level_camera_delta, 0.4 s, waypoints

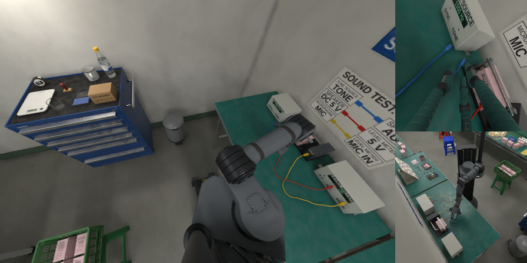R 605 810 509, 56 51 65, 33 -86 39, 30. Base. Camera 853, 0 85 53, 100 0 0

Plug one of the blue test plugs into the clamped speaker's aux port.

R525526524500499500484 B500500500
